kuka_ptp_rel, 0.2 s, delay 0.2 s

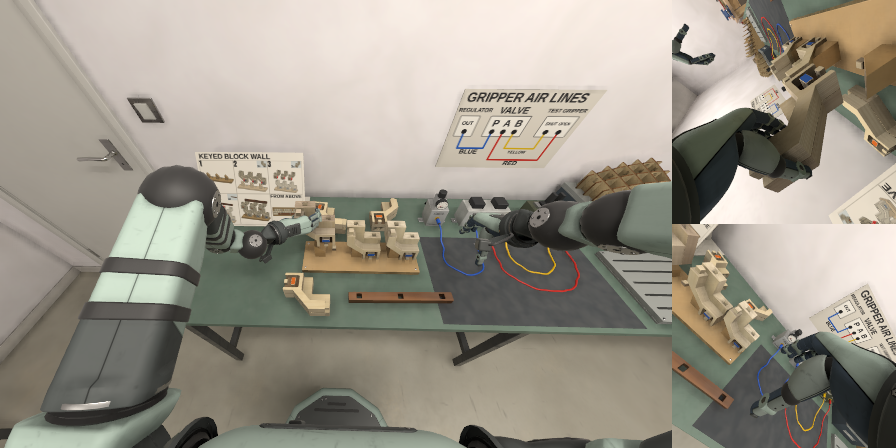R joints 171 13 -16 131 -3 -1 -20, 447 -301 314, 0 0 -100, 100 -1 0, 77, tips 12 -7 104, 18 81 107, 3 85 105, -10 85 102. L joints 114 -1 -15 98 -72 39 -132, 612 107 221, 94 -5 -33, 4 100 -4, 55, tips 13 -7 107, 18 -73 106, 4 -74 106, -11 -75 103. Torso joints 795. Base. Camera 134 1 727, 66 2 -75, 2 -100 0

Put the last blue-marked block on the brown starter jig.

R: PTP_REL {A1 0.08, A2 0.00, A3 -0.04, A4 0.07, A5 -0.01, A6 0.01, A7 -0.03}
L: PTP_REL {A1 -2.83, A2 -0.38, A3 1.13, A4 -3.10, A5 0.60, A6 1.08, A7 -0.29}
L: GRIP(39.3)
